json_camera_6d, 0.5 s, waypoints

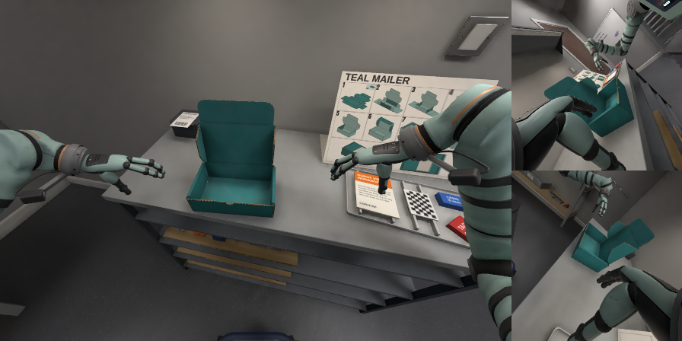R 232 28 391, 3 71 70, -88 -31 35, 81, tips 13 -11 103, 17 89 104, 3 90 105. L -280 31 425, 36 57 73, -89 44 9, 81, tips 13 10 103, 18 -90 104, 3 -90 105. Base. Head 0 31. Camera 1270, 0 -70 -71
{"right": {"position": [0.232, 0.028, 0.391], "rotation": [-0.471, 0.626, -0.621, -0.882, -0.311, 0.355], "gripper": 0.081, "thumb": [0.013, -0.011, 0.103], "index": [0.017, 0.089, 0.104], "middle": [0.003, 0.090, 0.105]}, "left": {"position": [-0.280, 0.031, 0.425], "rotation": [0.272, 0.688, -0.673, -0.891, 0.445, 0.095], "gripper": 0.081, "thumb": [0.013, 0.010, 0.103], "index": [0.018, -0.090, 0.104], "middle": [0.003, -0.090, 0.105]}, "base": [0.000, 0.000, 0.000], "head": [-0.001, 0.549]}

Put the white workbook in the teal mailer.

{"right": {"position": [0.356, 0.010, 0.417], "rotation": [-0.340, 0.670, -0.660, -0.940, -0.241, 0.240], "gripper": 0.080, "thumb": [0.013, -0.011, 0.103], "index": [0.017, 0.089, 0.104], "middle": [0.003, 0.089, 0.105]}, "left": {"position": [-0.279, 0.031, 0.425], "rotation": [0.272, 0.688, -0.673, -0.891, 0.445, 0.095], "gripper": 0.081, "thumb": [0.013, 0.010, 0.103], "index": [0.018, -0.090, 0.104], "middle": [0.003, -0.089, 0.105]}, "base": [0.000, 0.000, 0.000], "head": [-0.003, 0.549]}
